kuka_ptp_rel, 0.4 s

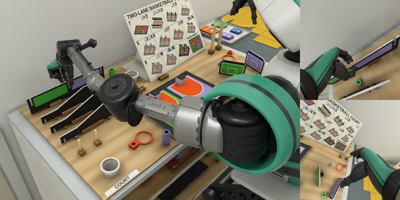R joints 115 99 -85 116 -99 79 -153, 428 -445 253, 0 0 -100, 99 -17 0, 96, tips 15 -12 123, 21 106 124, 4 106 125, -13 107 122, -28 104 102. L joints 85 18 -65 33 57 -56 15, 756 226 82, 0 0 -100, -100 0 0, 30, tips 14 -24 125, 23 -69 126, 6 -69 126, -10 -40 66, -22 -40 59. Torso joints 255. Base. Camera -119 619 707, 57 -54 -62, -69 -72 0

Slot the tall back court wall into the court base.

L: PTP_REL {A1 -0.04, A2 0.03, A3 -0.01, A4 0.09, A5 -0.03, A6 0.00, A7 0.06}
L: GRIP(10.7)
L: SET_thumb({thumb_x 1.8, thumb_y -15.0, thumb_z -1.0})
L: SET_index({index_x -2.0, index_y 6.0, index_z 0.0})
L: SET_middle({middle_x -3.0, middle_y 7.0, middle_z 1.0})
